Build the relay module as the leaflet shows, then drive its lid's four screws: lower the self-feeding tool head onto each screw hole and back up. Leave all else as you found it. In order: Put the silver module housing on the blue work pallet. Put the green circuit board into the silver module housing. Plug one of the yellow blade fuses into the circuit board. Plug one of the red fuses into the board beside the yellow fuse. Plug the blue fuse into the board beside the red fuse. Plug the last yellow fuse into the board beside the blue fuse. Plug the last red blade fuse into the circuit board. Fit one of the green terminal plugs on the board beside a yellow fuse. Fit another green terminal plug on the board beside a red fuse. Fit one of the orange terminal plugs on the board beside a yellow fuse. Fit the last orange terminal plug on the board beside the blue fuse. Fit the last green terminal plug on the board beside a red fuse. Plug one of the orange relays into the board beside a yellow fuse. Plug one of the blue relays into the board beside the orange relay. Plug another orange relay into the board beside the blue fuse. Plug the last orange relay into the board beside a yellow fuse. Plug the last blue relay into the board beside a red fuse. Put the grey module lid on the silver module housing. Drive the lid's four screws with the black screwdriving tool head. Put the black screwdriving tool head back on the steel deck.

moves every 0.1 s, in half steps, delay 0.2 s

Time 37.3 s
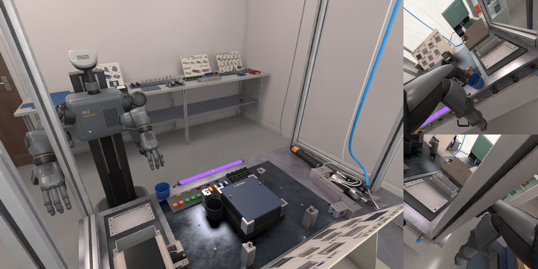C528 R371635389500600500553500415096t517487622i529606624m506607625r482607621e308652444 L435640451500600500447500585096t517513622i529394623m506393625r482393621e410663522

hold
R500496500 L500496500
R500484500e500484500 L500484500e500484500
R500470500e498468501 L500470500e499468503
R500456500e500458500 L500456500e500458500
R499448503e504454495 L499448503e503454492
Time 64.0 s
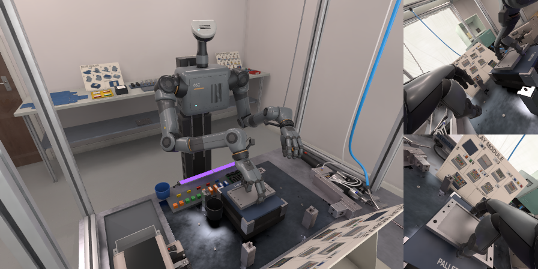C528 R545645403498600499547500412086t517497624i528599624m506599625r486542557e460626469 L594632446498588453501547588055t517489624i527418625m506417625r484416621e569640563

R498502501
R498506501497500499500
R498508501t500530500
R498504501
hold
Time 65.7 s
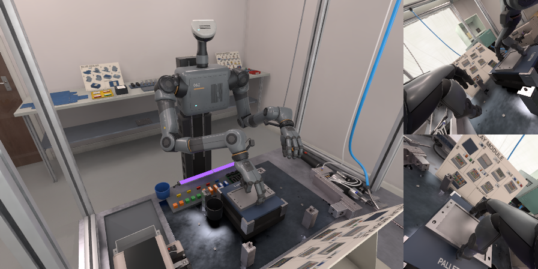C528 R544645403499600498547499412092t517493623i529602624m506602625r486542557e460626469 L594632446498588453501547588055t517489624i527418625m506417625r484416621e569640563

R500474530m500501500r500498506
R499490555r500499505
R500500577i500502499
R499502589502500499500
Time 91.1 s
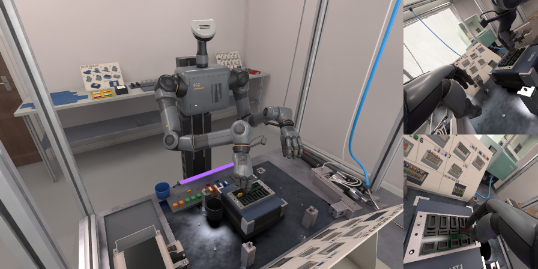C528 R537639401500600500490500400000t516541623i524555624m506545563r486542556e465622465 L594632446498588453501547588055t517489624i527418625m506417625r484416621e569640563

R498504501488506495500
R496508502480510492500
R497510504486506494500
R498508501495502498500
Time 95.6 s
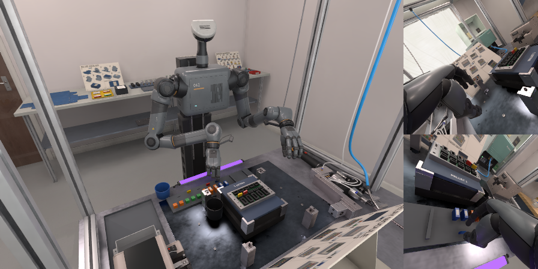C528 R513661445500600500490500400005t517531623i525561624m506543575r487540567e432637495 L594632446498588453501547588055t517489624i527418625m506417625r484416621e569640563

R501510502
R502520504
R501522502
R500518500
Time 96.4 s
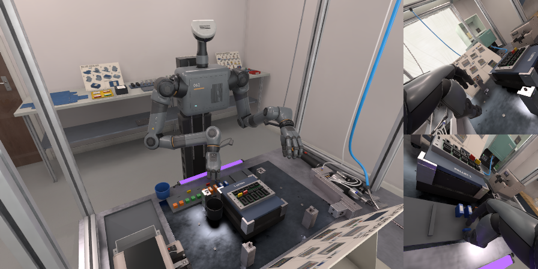C528 R513666445500600500490500400005t517531623i525561624m506543575r487540567e431637496 L594632446498588453501547588055t517489624i527418625m506417625r484416621e569640563

hold
Rt500504500i500497500
Rt500504500i500497500
Ri500497500
Rt500503500i500497500
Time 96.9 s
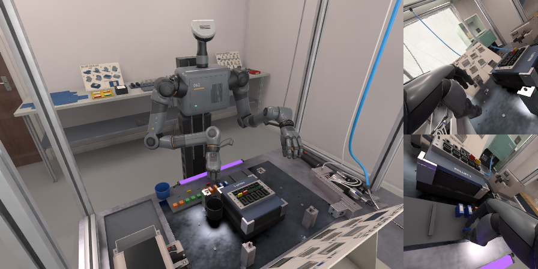C528 R513666445500600500490500400000t517535623i525558624m506543575r487540567e431637497 L594632446498588453501547588055t517489624i527418625m506417625r484416621e569640563

Rt500504500i500496500
Rt500502500
Rt501503499i500497499m500500499
Rt501508497i499492497m500500497r500500497
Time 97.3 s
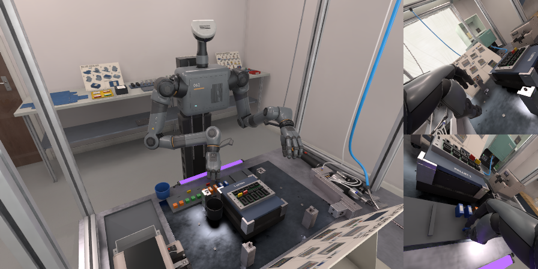C528 R513665445500600500490500400000t517538624i524555625m506543575r487540567e431637497 L594632446498588453501547588055t517489624i527418625m506417625r484416621e569640563

R500496500t502513495i499488494
R498486501i499489495m500500497r500500497
R502466499t502513496i499488495m500500497r500500497
R504444495m500500497r500500497
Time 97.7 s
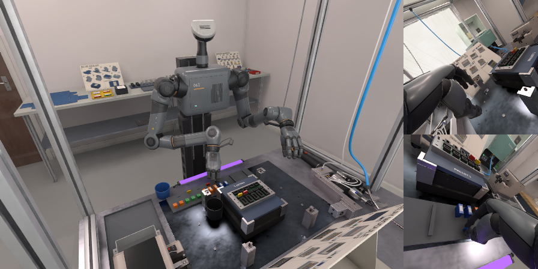C528 R513665445500600500490500400000t516539623i524554624m506544572r487540564e431637496 L594632446498588453501547588055t517489624i527418625m506417625r484416621e569640563

R513428482501500502500t503512496m500500497r500500497e536498465
R529424460m500500497r500500497e558494447
R544434438e570488439
R555454424m500500497r500501497e571480438
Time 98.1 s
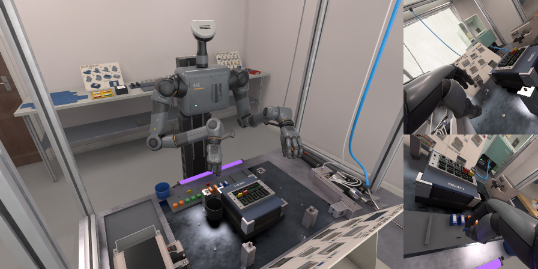C528 R515652442500600500491500400000t515540623i524554624m506544569r487540560e436637493 L594632446498588453501547588055t517489624i527418625m506417625r484416621e569640563

R558468418e569474441
R560472417e565470443
R560472417t504511496m500501498r500501499e563464444
R560474417e559456444
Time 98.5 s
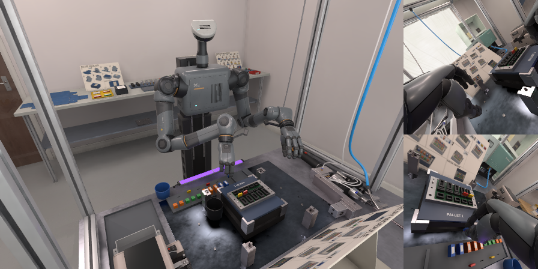C528 R527642425499600501490501400000t515540623i524554624m506544565r487541557e451633479 L594632446498588453501547588055t517489624i527418625m506417625r484416621e569640563

R556480421e542448442
R546490433e530452450
R530502453
R515514476
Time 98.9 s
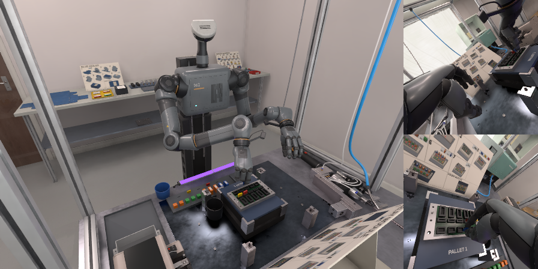C528 R540637408499600501490501400000t516540623i524554624m506545564r487542557e464623466 L594632446498588453501547588055t517489624i527418625m506417625r484416621e569640563

R505516493
hold
R500502500
hold
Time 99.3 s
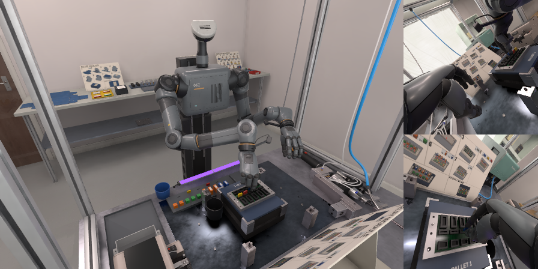C528 R543639403500600500491500400000t516540623i524554624m506545564r487542557e467620463 L594632446498588453501547588055t517489624i527418625m506417625r484416621e569640563

hold
R498502501488504495500
R497504504480508492500
R498506505486506494500
R499506503
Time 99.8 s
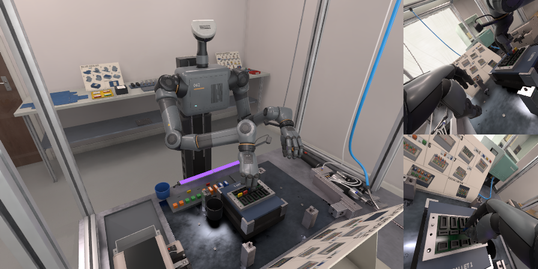C528 R543639403501600497489497401000t516540623i524554624m506545564r487542557e466621464 L594632446498588453501547588055t517489624i527418625m506417625r484416621e569640563

R500506500
hold
hold
hold
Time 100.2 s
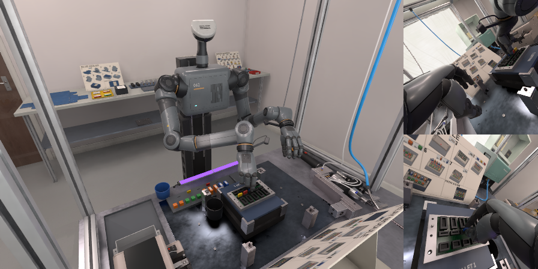C528 R543640404504599490486491401000t516540623i524554624m506545564r487542557e465622465 L594632446498588453501547588055t517489624i527418625m506417625r484416621e569640563

R500510500500502500500
R500518500
R500524500500502500500
R500526500
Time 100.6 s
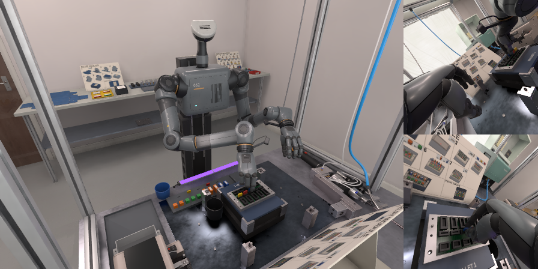C528 R543641404504599490486491401000t516540623i524554624m506545564r487542557e465622465 L594632446498588453501547588055t517489624i527418625m506417625r484416621e569640563

R500518500
Rt506510497i499488495r500501500
hold
hold
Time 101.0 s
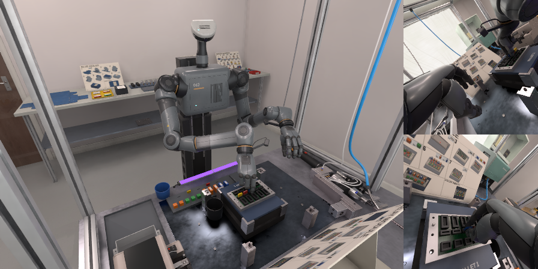C528 R543642404504599489485490402000t515541622i524554624m506545564r487542557e464623466 L594632446498588453501547588055t517489624i527418625m506417625r484416621e569640563

R500514500t503505498i500494497
R500510500t499500500i500500501r500499500
R500506500t500499500i500501500
R499504498504500503500t500499500i500502500
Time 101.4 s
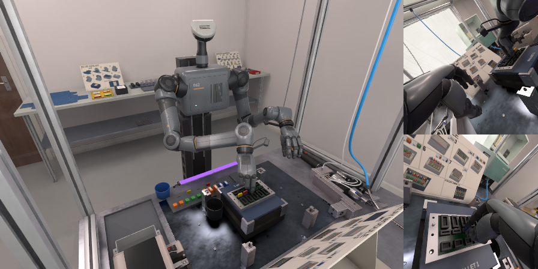C528 R543642404504599489485490402000t515541623i524554624m506545564r486543557e464623466 L594632446498588453501547588055t517489624i527418625m506417625r484416621e569640563

R500498496512494505500t501498500i500503500
R499490494520490508500t501498500i500504500
R500490496514492506500t502494500i501506500m500499504r500499504
Rt501494500m500499507r500498506
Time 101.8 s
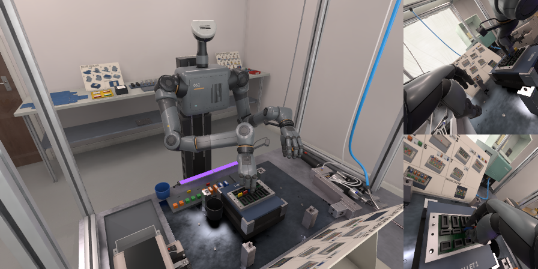C528 R543642404503600493487494401000t514538623i524556624m506545564r487542557e465622465 L594632446498588453501547588055t517489624i527418625m506417625r484416621e569641563

Rt501495501m500499507r500498506
Ri500501501m500500506r500499506
Rt501502501i500499501m500500505r500500505
Rt501506500i500496500
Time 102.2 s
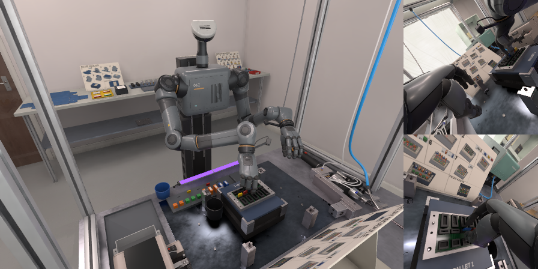C528 R543641403500600500491500400003t516532623i525561624m506543570r487540562e467621464 L594632446498588453501547588055t517489624i527418625m506417625r484416621e569640563

Ri500494500
Rt500506500i499494500
Rt500505500i500495500
Rt500499500i499494500
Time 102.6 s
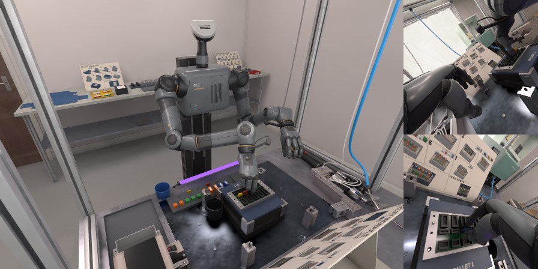C528 R543641403500600500491500400000t517536624i525558625m506543575r487540567e467621464 L594632446498588453501547588055t517489624i527418625m506417625r484416621e569640563

Rt501504498i500495498
Rt501511496i499489495m500500498r500500497
Rt502514495i499489494m500500497
Rm500500497r500500497
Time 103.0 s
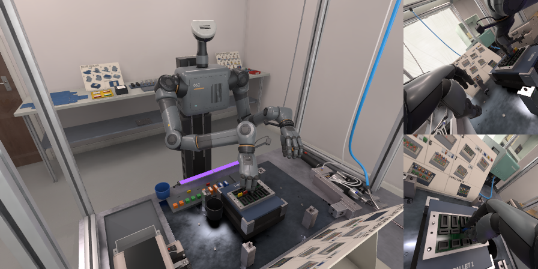C528 R543641403500600500491500400000t516537624i524554626m506543575r487540567e467621464 L594632446498588453501547588055t517489624i527418625m506417625r484416621e569640563

Rm500500497r500500497
R500502500m500500497r500500497
R500506500i499488495m500500497r500500497
R498512501
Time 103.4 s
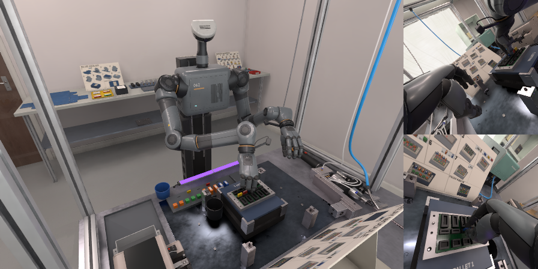C528 R543641403500600500491500400000t516540623i524554625m506543571r487540563e467621464 L594632446498588453501547588055t517489624i527418625m506417625r484416621e569640563

R498518501t503512496i499487495m500500497r500500497
R498518501t504513496i499486494m500500497
Rt504515495i499484493m500500497r500501498
Ri499484492m500500497r500501498
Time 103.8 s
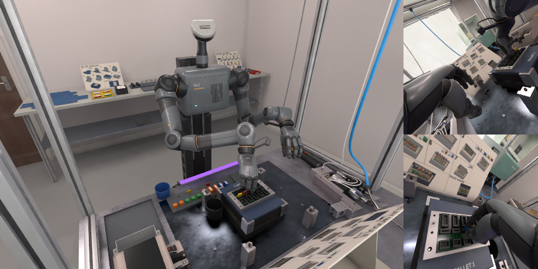C528 R543642403501600499491499400000t515540623i524554624m506544568r487540560e467621464 L594632446498588453501547588055t517489624i527418625m506417625r484416621e569640563

Rm500501498
Rt504512496i499488495r500501499
R498512501t502504499i500496499m500500501r500500501
R498508501t500499500i500501500
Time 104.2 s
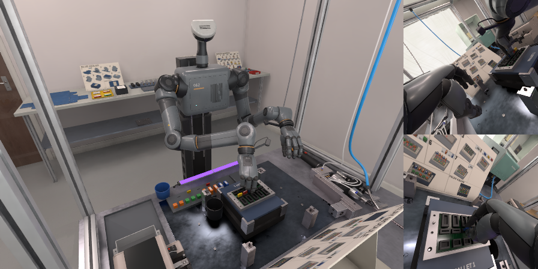C528 R543642403501600499490499400000t515540623i524553624m506544564r487541557e467621465 L594632446498588453501547588055t517489624i527418625m506417625r484416621e569640563

R499506498t500499500i500501500
R499502498t500498500i500502500
R498498501t500498500i500503501
R498494501t501495500i501507501m500500502r500499501
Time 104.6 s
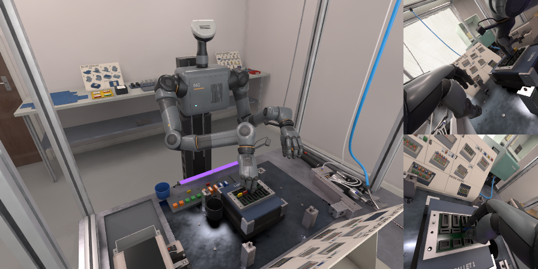C528 R543642403500600499491499400000t514538623i524554624m506544565r487541558e467621464 L594632446498588453501547588055t517489624i527418625m506417625r484416621e569640563

Rt502494500i501507500m500500505r500499505
Ri501505500m500500506r500499506
Ri500502500m500500506r500500506
Rm500500505r500500504
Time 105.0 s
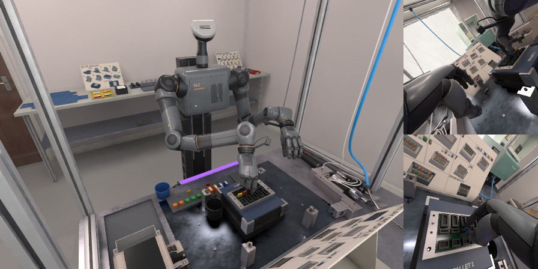C528 R543641403500600500491500400001t515534623i525560625m506544567r487540560e467621464 L594632446498588453501547588055t517489624i527418625m506417625r484416621e569640563

Rt501503500i500498500r500500503
Rt501504500i500495500m500500502
hold
Rt500503501i500495500
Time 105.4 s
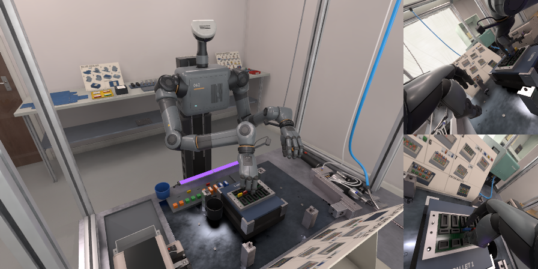C528 R543641403500600500491500400004t516532623i525562625m506544574r487540566e467621464 L594632446498588453501547588055t517489624i527418625m506417625r484416621e569640563

Rt500503501i500495500
R500502500t500503500i500495500
R500506500t500506500i500494500
R500512500t500505498i499496498
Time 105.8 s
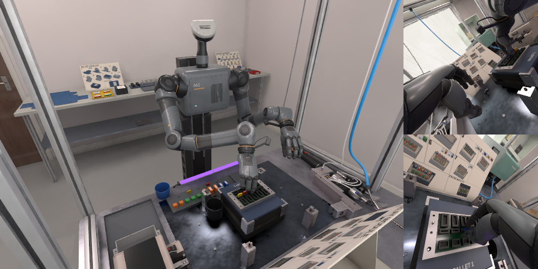C528 R543641403500600500491500400000t517536624i524556625m506544575r487540567e467621464 L594632446498588453501547588055t517489624i527418625m506417625r484416621e569640563

R498518501t501511496i499490495m500500498r500500498e493500499
R498518501t503517493i499484492m500500497r500500497
Rt503517493i499483492
Rm500500497r500500497
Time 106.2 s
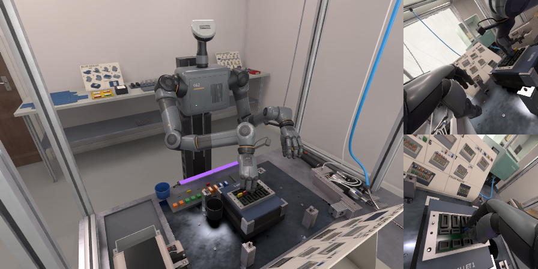C528 R543642403501600499490499400000t516538624i524554625m506544574r487540566e466621464 L594632446498588453501547588055t517489624i527418625m506417625r484416621e569640563

Rm500500497r500500497
Rt503512496i499488495m500500498r500500498
R498512501t501504499i500496499m500500501r500500501
R498508501t500499500i500501500m500500502r500500502
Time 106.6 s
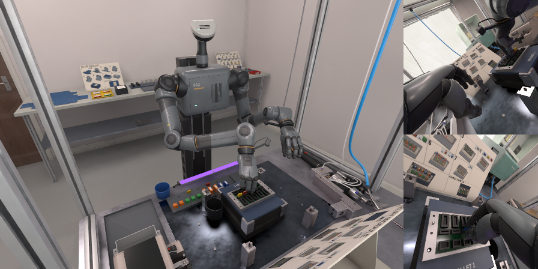C528 R543642403501600498490498400000t516539623i524553624m506544570r487540562e466621464 L594632446498588453501547588055t517489624i527418625m506417625r484416621e569640563

R498506501t500499500i500502500
R500502500t500499500i500502500
R500498500t500498500i500503500
R500494500t501495500i501507501m500500501r500500501
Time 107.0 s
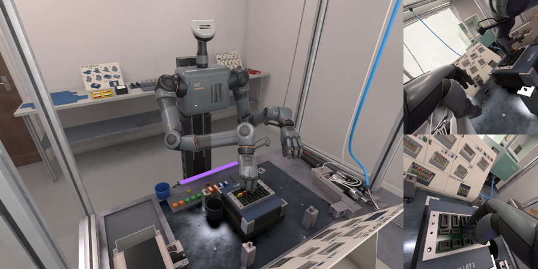C528 R543642403501600499490499400000t515537623i524554624m506544571r487540563e466621464 L594632446498588453501547588055t517489624i527418625m506417625r484416621e569640563

Rt502494500i501508500m500500502r500500502
Rt501496500i500505500m500500502r500500502
Rm500500502r500500502
hold
